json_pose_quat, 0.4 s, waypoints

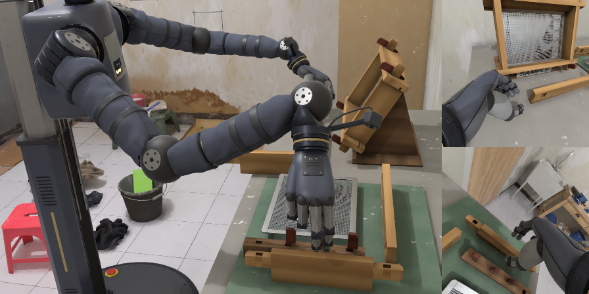R 573 -576 927, -1 0 -100, -10 -100 0, 45, tips 15 17 124, 24 77 125, 6 77 125, -10 40 66, -21 39 60. L 664 172 884, -14 -63 -76, -98 21 0, 24, tips 15 -28 124, 21 -67 125, 4 -67 125, -13 -67 122, -28 -69 109. Camera 472 -1287 1413, -7 91 -41, 100 4 -8
{"right": {"position": [0.573, -0.576, 0.927], "rotation": [0.001, 0.999, -0.048, -0.005], "gripper": 0.045, "thumb": [0.015, 0.017, 0.124], "index": [0.024, 0.077, 0.125], "middle": [0.006, 0.077, 0.125], "ring": [-0.010, 0.040, 0.066], "little": [-0.021, 0.039, 0.060]}, "left": {"position": [0.664, 0.172, 0.884], "rotation": [0.268, 0.590, -0.730, 0.216], "gripper": 0.024, "thumb": [0.015, -0.028, 0.124], "index": [0.021, -0.067, 0.125], "middle": [0.004, -0.067, 0.125], "ring": [-0.013, -0.067, 0.122], "little": [-0.028, -0.069, 0.109]}}

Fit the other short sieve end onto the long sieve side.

{"right": {"position": [0.572, -0.588, 0.927], "rotation": [0.001, 0.994, -0.109, 0.002], "gripper": 0.044, "index": [0.024, 0.076, 0.125], "ring": [-0.010, 0.040, 0.067]}, "left": {"position": [0.665, 0.174, 0.878], "thumb": [0.015, -0.027, 0.124], "middle": [0.004, -0.066, 0.125]}}
